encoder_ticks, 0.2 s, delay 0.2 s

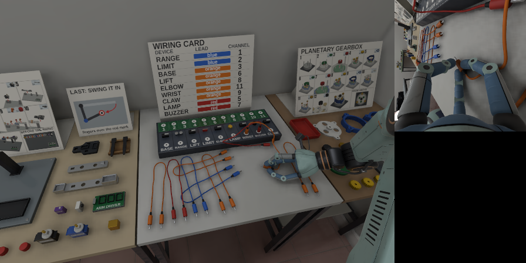R joints 44 34 111 65 73 25, 395 -139 14, 37 74 -56, -25 -49 -83, 12, tips 0 -19 146, 11 3 143, -12 3 145. Torso joints 146. Base. Camera 63 195 598, 68 -13 -72, -19 -98 0
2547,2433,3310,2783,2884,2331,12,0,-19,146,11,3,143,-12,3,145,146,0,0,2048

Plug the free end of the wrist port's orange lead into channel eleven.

2548,2417,3313,2782,2888,2331,0,0,-19,146,0,3,138,-1,3,140,146,0,0,2048
